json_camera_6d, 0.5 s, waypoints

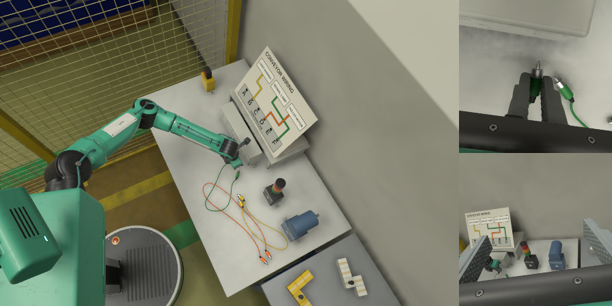R -24 411 694, 71 -56 44, 67 72 -16, 110. L 33 43 1509, 18 29 94, 43 83 -34, 14. Base. Camera 1460, 5 -39 -92
{"right": {"position": [-0.024, 0.411, 0.694], "rotation": [0.224, -0.407, -0.885, 0.672, 0.722, -0.162], "gripper": 0.110}, "left": {"position": [0.033, 0.043, 1.509], "rotation": [0.883, -0.469, -0.026, 0.433, 0.833, -0.344], "gripper": 0.014}, "base": [0.000, 0.000, 0.000]}

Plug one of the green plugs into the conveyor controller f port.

{"right": {"position": [-0.024, 0.411, 0.694], "rotation": [0.225, -0.406, -0.886, 0.672, 0.723, -0.161], "gripper": 0.110}, "left": {"position": [0.046, 0.031, 1.515], "rotation": [0.881, -0.471, -0.037, 0.431, 0.835, -0.342], "gripper": 0.000}, "base": [0.000, 0.000, 0.000]}
